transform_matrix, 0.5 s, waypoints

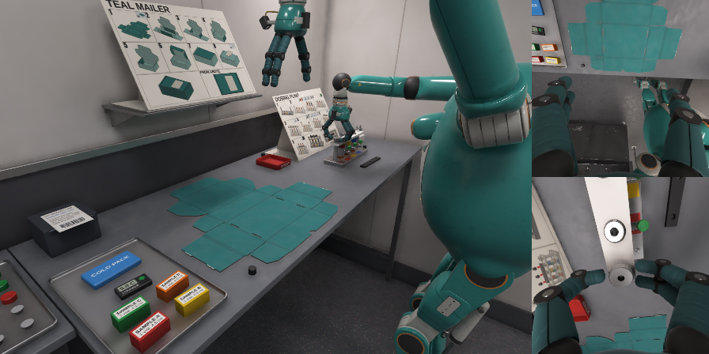R 522 -167 104, 1 -1 -100, -100 10 -1, 37, tips 0 -28 129, 12 26 130, -12 26 130. L 395 378 398, 1 1 -100, 0 -100 -1, 126, tips 0 75 145, 12 -74 147, -12 -74 147. Base. Camera -34 1007 461, 57 -72 -38, -78 -62 0
right matrix: -0.098 -0.995 0.006 0.522 -0.995 0.098 -0.013 -0.167 0.012 -0.007 -1.000 0.104; gripper: 0.037; thumb: 0.000 -0.028 0.129; index: 0.012 0.026 0.130; middle: -0.012 0.026 0.130
left matrix: 1.000 0.001 0.006 0.395 0.001 -1.000 0.005 0.378 0.006 -0.005 -1.000 0.398; gripper: 0.126; thumb: 0.000 0.075 0.145; index: 0.012 -0.074 0.147; middle: -0.012 -0.074 0.147
base: 0.000 0.000 0.000

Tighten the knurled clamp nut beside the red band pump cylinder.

right matrix: 0.835 -0.551 0.009 0.522 -0.551 -0.835 -0.014 -0.168 0.015 0.006 -1.000 0.103; thumb: 0.000 -0.028 0.130
left matrix: 1.000 0.001 0.008 0.395 0.001 -1.000 0.004 0.378 0.008 -0.004 -1.000 0.398
